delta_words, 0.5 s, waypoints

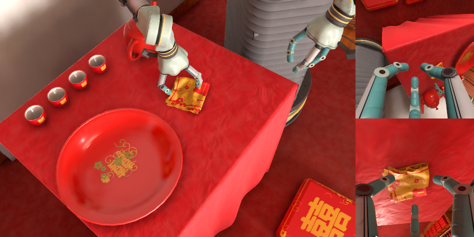R -43 774 658, 20 97 11, 79 -22 57, 90, tips 0 -55 146, 45 26 146, -46 27 147. L 289 688 624, -42 90 -11, -31 -25 -92, 30, tips 0 23 147, 20 -12 146, -20 -12 147. Camera 831, -6 83 55, 100 7 0

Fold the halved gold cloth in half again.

R left 6 up 1 away 10 tipnear 4 ccw 2 tipleft 1 close 39t500517500i480489500m519489500 L right 0 open 1t500500500i500500500m500500500
